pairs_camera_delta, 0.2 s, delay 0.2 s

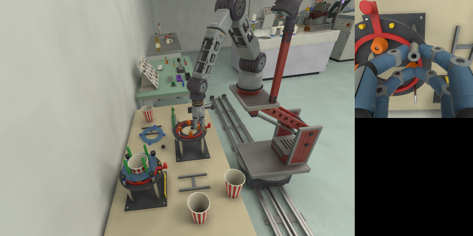R 119 51 988, 10 82 56, 5 56 -83, 9, tips 18 -12 146, 18 13 146, -18 6 143, -18 -5 143. Base. Camera 830, -11 -82 -56

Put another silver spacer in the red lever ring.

position x=+1 y=+8 z=+6 grip=-9 thumb thumb_x=+0 thumb_y=+12 thumb_z=-6 index index_x=+0 index_y=-21 index_z=-10 middle middle_x=+0 middle_y=-12 middle_z=-6 ring ring_x=+0 ring_y=+12 ring_z=-7
